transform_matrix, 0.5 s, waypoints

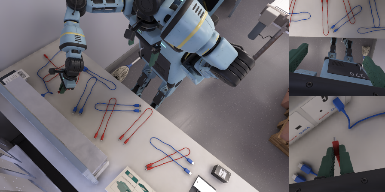R 600 -165 83, 48 -11 -87, -21 -98 1, 11. L 341 133 519, 0 0 -100, 0 -100 0, 110. Base. Camera 685 452 1008, -42 -30 -86, -76 63 15
right matrix: 0.851 -0.206 0.483 0.600 -0.176 -0.978 -0.107 -0.165 0.494 0.006 -0.869 0.083; gripper: 0.011
left matrix: 1.000 0.000 0.000 0.341 0.000 -1.000 0.000 0.133 0.000 0.000 -1.000 0.519; gripper: 0.110
base: 0.000 0.000 0.000

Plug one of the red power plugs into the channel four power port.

right matrix: 0.847 0.165 0.505 0.622 0.144 -0.986 0.081 -0.066 0.512 0.004 -0.859 0.068; gripper: 0.000
left matrix: 1.000 0.000 0.000 0.341 0.000 -1.000 -0.001 0.133 0.000 0.001 -1.000 0.520
